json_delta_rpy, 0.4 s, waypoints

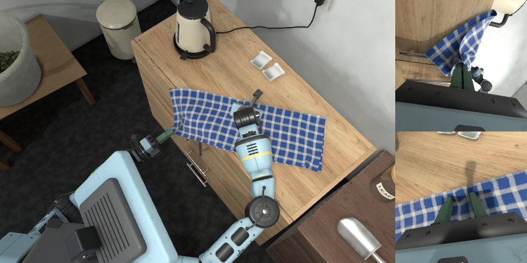R 780 -409 531, 63 -6 -77, -16 -99 -6, 41. L 674 -116 446, 67 -73 14, -9 10 99, 2. Camera 121 -319 1767, 39 6 -92, 12 -99 -2

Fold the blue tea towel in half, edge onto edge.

{"right": {"position": {"x": 2.0, "y": 9.3, "z": -0.3}, "rotation": {"roll": 0.4, "pitch": 0.2, "yaw": 0.0}, "grip": 0.51}, "left": {"position": {"x": 0.1, "y": 0.2, "z": 0.0}, "grip": 0.01}}
